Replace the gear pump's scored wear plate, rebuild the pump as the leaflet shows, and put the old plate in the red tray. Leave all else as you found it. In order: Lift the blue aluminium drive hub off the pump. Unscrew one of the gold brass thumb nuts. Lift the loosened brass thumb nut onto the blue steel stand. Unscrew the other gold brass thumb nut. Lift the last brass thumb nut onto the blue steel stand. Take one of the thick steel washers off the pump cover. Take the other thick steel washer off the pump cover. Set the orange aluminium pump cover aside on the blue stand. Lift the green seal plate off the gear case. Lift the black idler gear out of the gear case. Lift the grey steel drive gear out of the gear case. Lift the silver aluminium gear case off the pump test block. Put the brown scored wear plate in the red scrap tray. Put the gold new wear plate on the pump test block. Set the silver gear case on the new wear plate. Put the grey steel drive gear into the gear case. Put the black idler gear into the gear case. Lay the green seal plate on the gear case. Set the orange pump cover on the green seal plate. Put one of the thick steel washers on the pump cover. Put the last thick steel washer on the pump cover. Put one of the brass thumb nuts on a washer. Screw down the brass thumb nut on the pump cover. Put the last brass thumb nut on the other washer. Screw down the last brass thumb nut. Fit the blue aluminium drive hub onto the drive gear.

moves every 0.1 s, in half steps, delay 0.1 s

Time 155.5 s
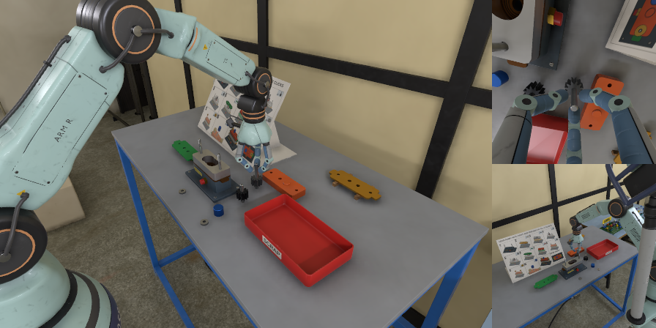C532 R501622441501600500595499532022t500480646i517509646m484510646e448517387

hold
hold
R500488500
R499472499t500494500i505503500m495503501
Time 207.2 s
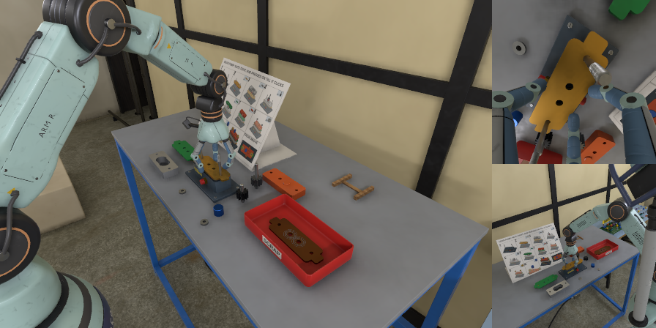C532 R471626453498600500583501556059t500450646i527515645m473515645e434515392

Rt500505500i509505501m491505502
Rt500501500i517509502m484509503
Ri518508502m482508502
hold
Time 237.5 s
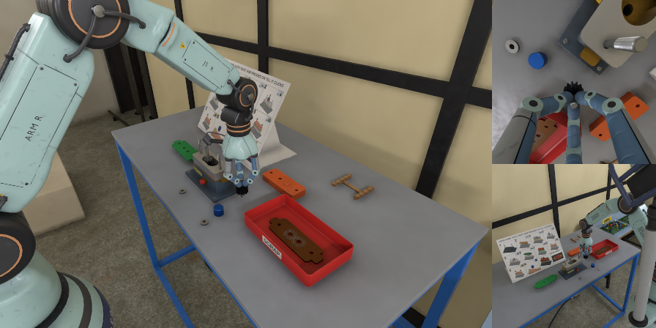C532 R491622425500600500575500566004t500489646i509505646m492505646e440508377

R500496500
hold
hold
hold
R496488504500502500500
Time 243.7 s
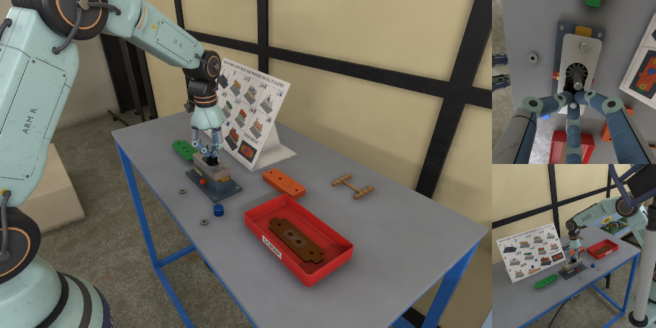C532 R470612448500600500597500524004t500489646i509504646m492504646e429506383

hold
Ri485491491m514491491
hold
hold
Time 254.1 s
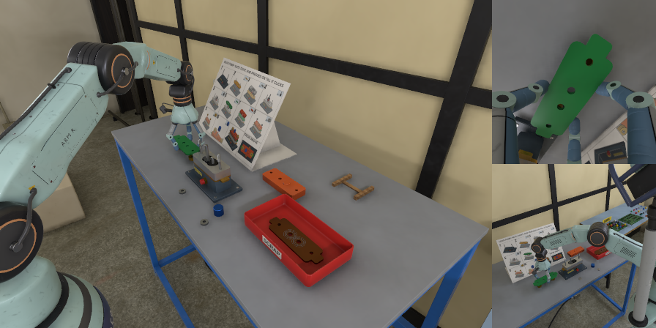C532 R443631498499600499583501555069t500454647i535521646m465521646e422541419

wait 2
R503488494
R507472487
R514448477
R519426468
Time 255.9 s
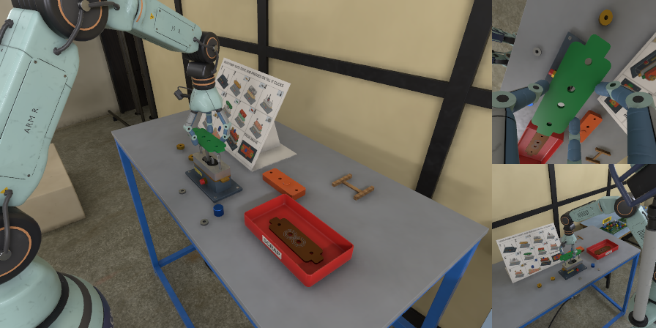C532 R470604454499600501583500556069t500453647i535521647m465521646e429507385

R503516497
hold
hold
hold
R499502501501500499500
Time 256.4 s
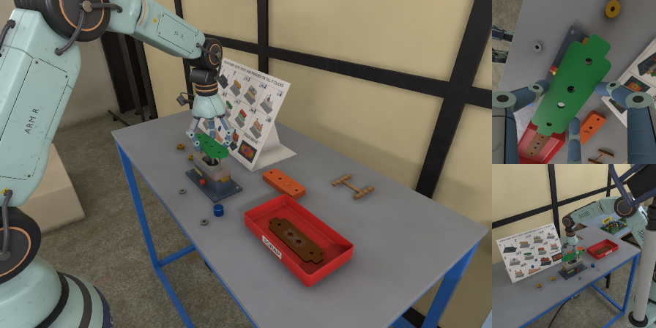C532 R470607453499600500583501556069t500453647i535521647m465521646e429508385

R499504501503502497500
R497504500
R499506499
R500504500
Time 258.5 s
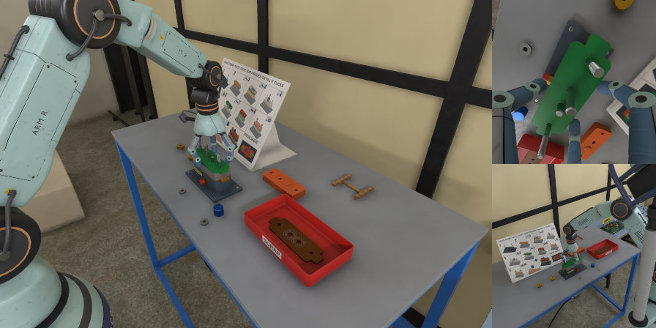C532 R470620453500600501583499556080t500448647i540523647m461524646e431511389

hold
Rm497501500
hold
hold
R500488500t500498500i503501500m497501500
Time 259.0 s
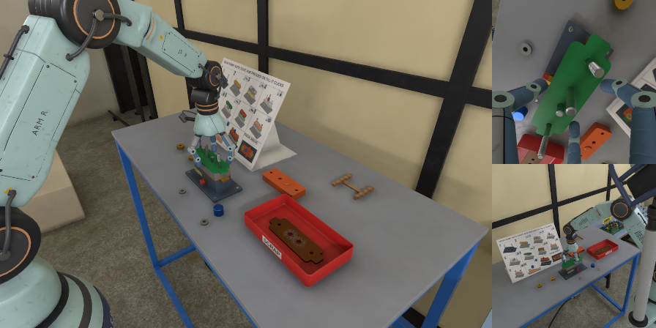C532 R470620453500600502583499556083t500450647i542525647m458525646e431511389

R503472500
R514454497i502501500
R534442494
R558440489
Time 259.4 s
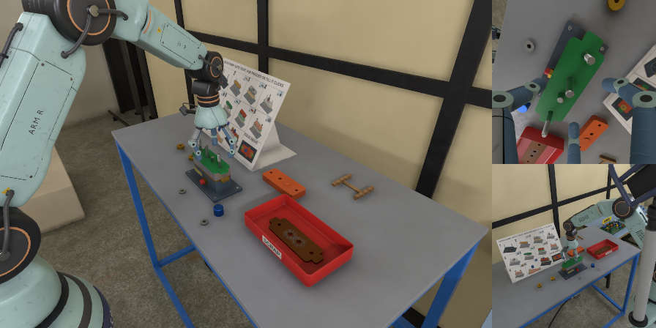C532 R473611452500600502583499556087t500448647i545526647m455526646e431509386

R579446487
R592476485
R599508484497500500500
R596534484
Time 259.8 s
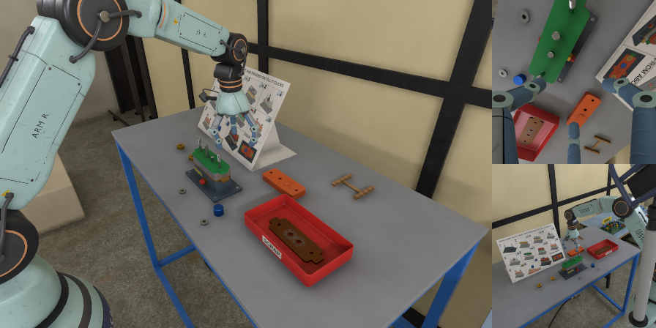C532 R489604450500600501583499556087t500448647i545526647m455526646e436511385

R592550485
R590558487500498500500
R587556487
R580556486
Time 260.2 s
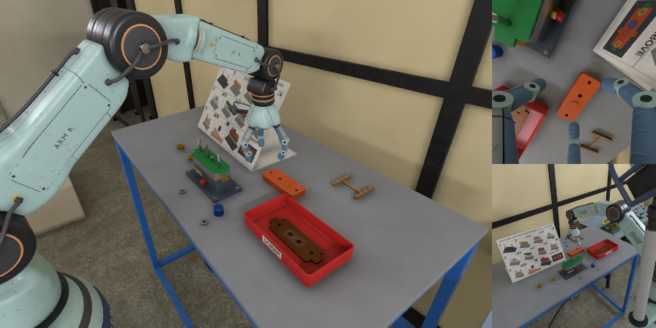C532 R512616446498600500583501556087t500448647i545526647m455526646e452527389

R570552487
R552538492
R532524495499500499500
R514510497
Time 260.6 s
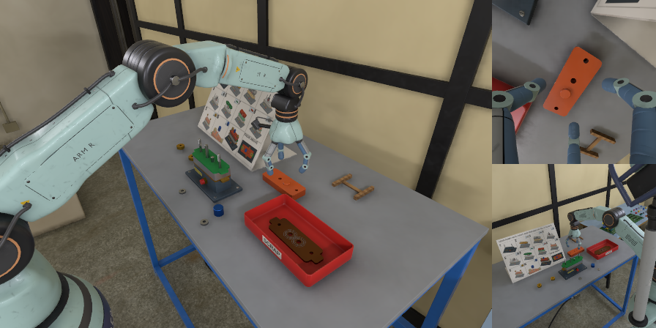C532 R523624444498600500583501556087t500448647i545526647m455526646e459537390

hold
hold
hold
R500512503
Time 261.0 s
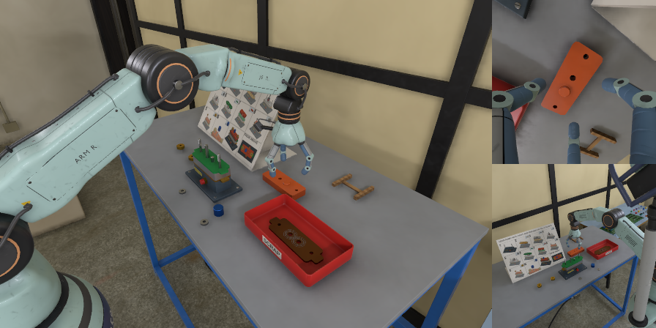C532 R524625444499600500583501556087t500448647i545526647m455526646e460539391

R500528503
R500542500
R500546500
R500542500
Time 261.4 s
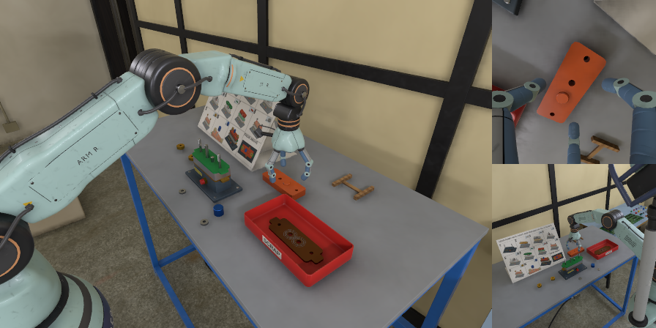C532 R524633444499600500583501556087t500448647i545526647m455526646e461542392

R500532500
R500518500
hold
hold
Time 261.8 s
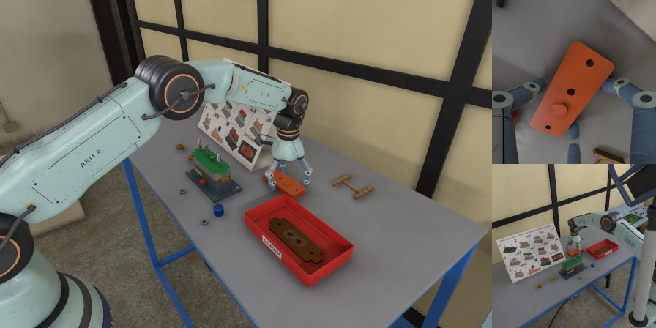C532 R524637444499600500583501556087t500448647i545526647m455526646e462544392

Rt500506500i495497500m505497500
Rt500512500i490494500m511494500
Rt500512500i490494500
Rt500501500
Rt500503499i498498500m501498500
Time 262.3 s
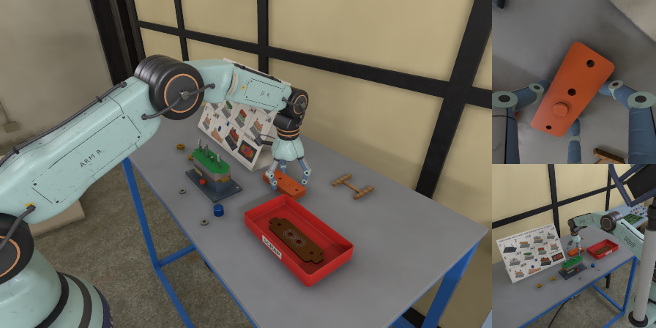C532 R524637444499600500583501556072t500453647i537523647m464523647e462544392

Rt500508498i495495499m504495499
Rt500511498i493493498m506493498
hold
Rt500513498i492492498m508492498
Ri494492498
Rt500512498i495491498m506492498
hold
R500494500m504491499
R500488500
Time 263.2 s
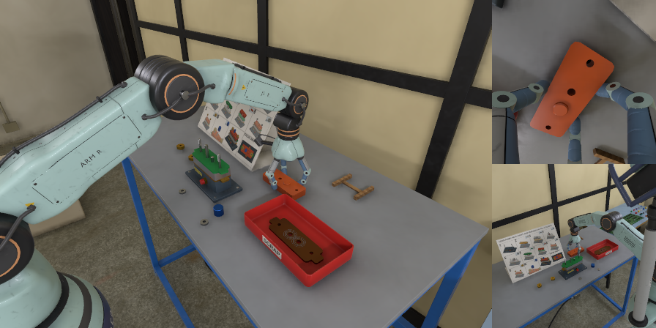C532 R524637444499600500583501556067t500454647i534521646m467521646e462544392

R500480500i497491499m503491499
R499474499
R499474499
R500480500
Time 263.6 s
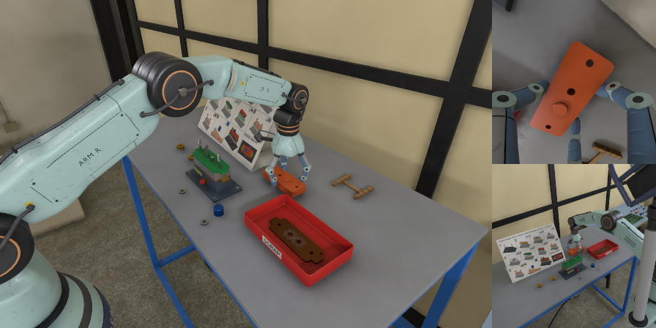C532 R524633444499600500583501556067t500454647i534521646m466521646e461542392

hold
Ri498490498m502491498
hold
hold
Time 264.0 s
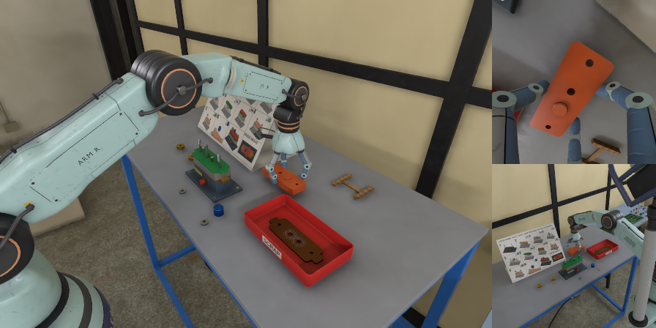C532 R524632444499600500583501556067t500453647i534520646m466521646e461541391

hold
hold
R499496499
hold
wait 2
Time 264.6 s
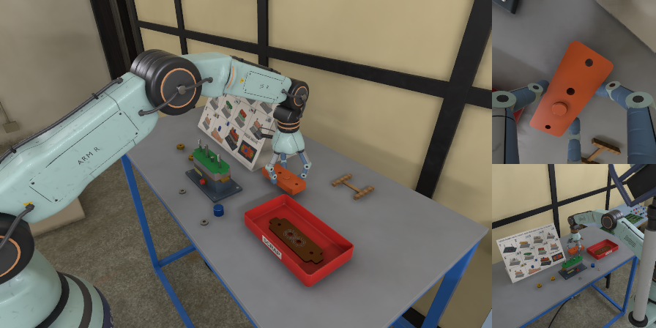C532 R524632444499600500583501556067t500453647i534520646m466520646e461541391

R492488500
R482474502
R466452506
R451436508
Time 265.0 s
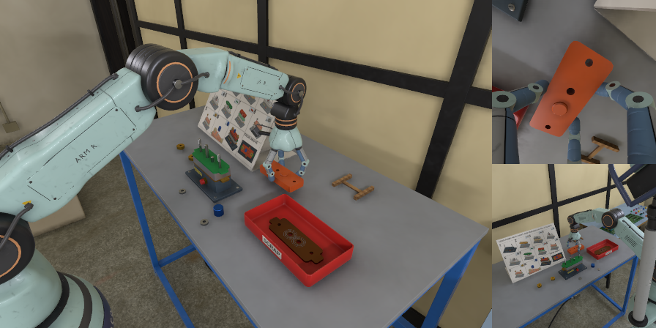C532 R521628445499600500583501556067t500453647i534520646m466520646e460539391

R435426510
R424428513
R414436515
R408446515
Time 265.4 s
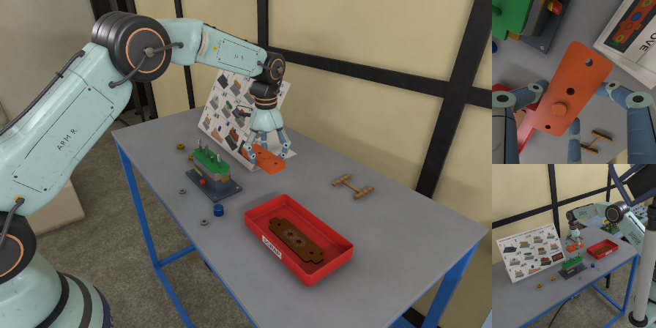C532 R507614447500600500583500556067t500453647i534520646m466520646e450525389

R406452515
R403454515
R403460515
R404466516
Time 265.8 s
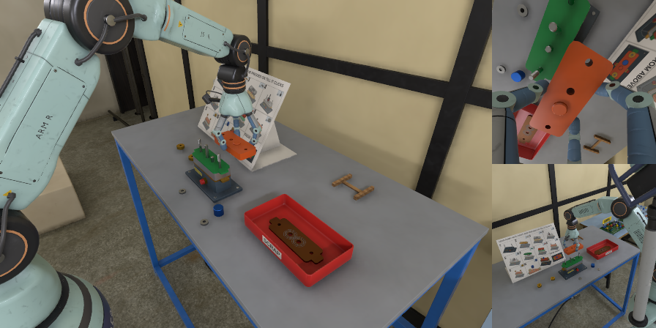C532 R484603451500600500583500556067t500453647i534520646m466520646e435510385

R420480514
R441494510
R466510506
R487518502
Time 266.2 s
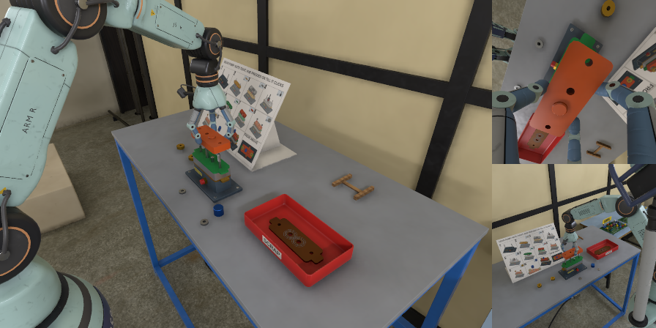C532 R470602453500600500583500556067t500453647i534520646m466520646e428506384

R497514500
R500502500500500503500
hold
hold
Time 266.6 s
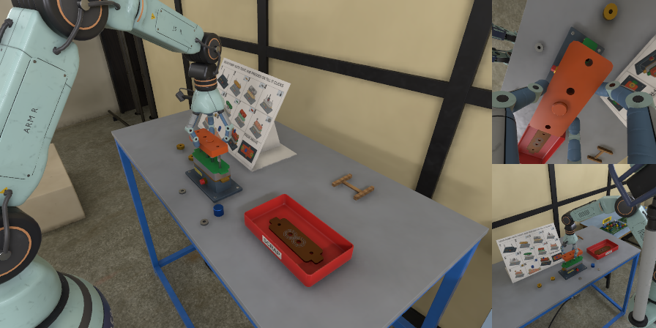C532 R470604453499600500583501556067t500453647i534520646m466520646e429507385

R501502499500502500500
R501506499501502499500
R500508500
R500506500i497492499m501492499
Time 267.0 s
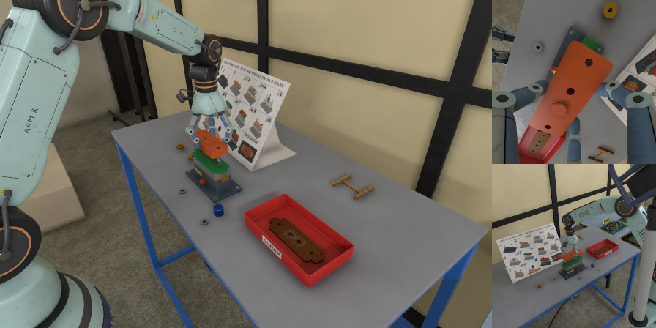C532 R470605453499600500583500556067t500453647i534520646m466520646e429507385

R500504500
hold
hold
hold
R500504500
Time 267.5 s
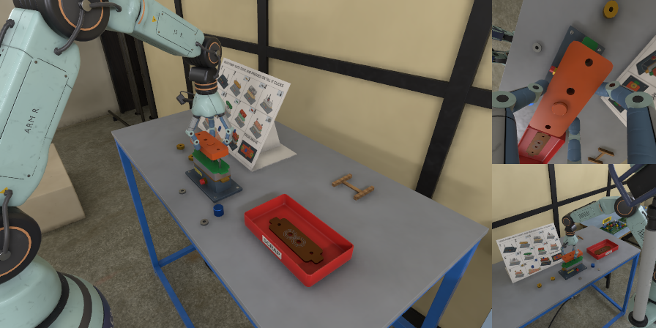C532 R470606453499600500583500556068t500453647i534520646m466520646e429507385

R500512500
R500524500
R499534499
R499534499
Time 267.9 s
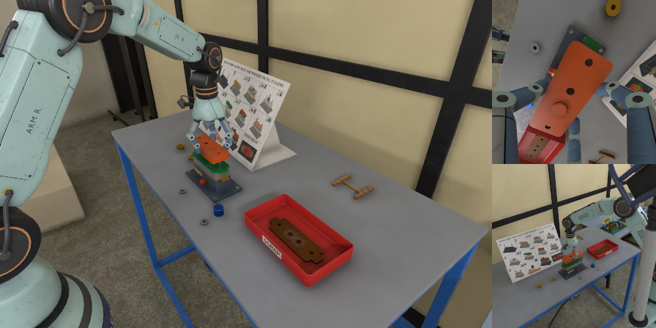C532 R470610453499600500583500556068t500453647i534520646m466520646e430508386

R500526500
R501518499
R501514499t500510499i497495499m502495500
Rt500503500i499498500m500498500
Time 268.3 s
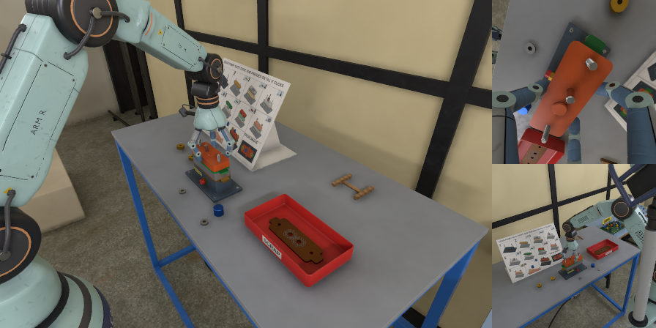C532 R470616453499600500583500556068t500453647i534520646m466520646e431510388

Rt500499500i501500500m499500500
Rt500497500i503501500m497501500
Rt500495500i505502500m495502500
Rt500495500i509504500m491504500
Rt500498500m492503500
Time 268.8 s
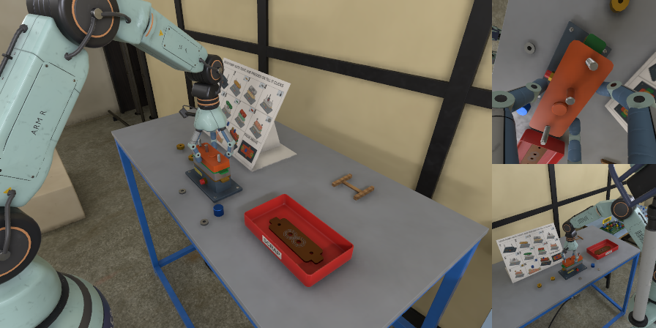C532 R470616453499600500583501556075t500449647i537522646m463522646e431510388

Rt500502500i504502500
Rt500503500m498501501
hold
hold
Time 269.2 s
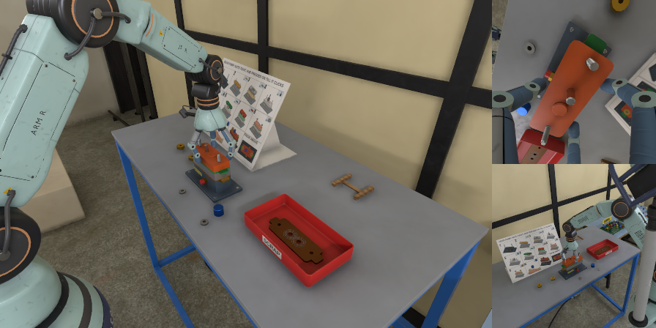C532 R470616453499600500583501556084t500450647i543525646m457525647e431510388

R500490500t500501500
R500476500
R499458499
R499448499
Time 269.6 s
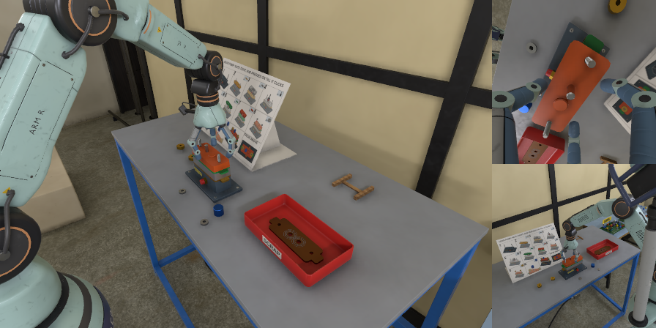C532 R470613453499600500583500556083t500450647i543525646m457525647e431510387

R500456500
R500472500
R500486500
hold
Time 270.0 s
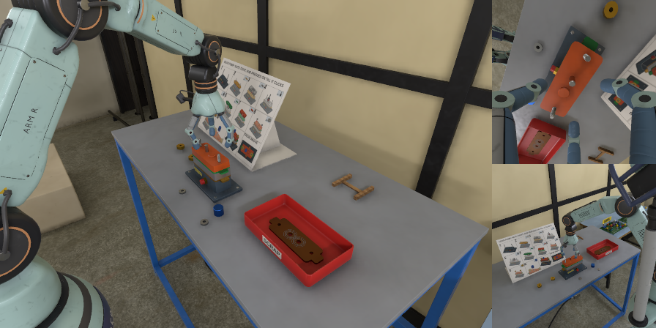C532 R470604453499600500583500556083t500450647i543525646m457525647e429507384

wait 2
Rt500498500i502501500m499500500
Rt500490502i508505502m492504502
Rt500480502i518511502m482510502
Rt500476501i524514501m476514500
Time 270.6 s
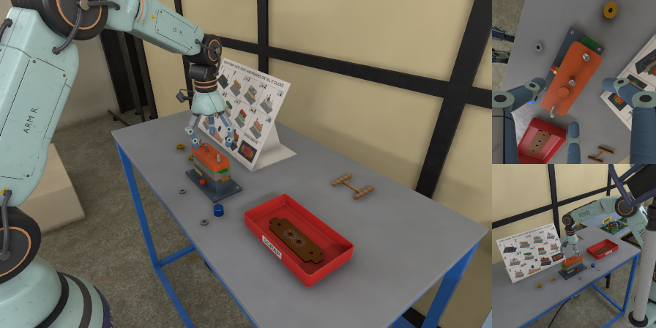C532 R470604453499600500583500556102t500440649i551530648m449529649e429507384

Rt500480498i520511498m480512497
Rt500486498
Rt500493498m495503498
Rm498501500
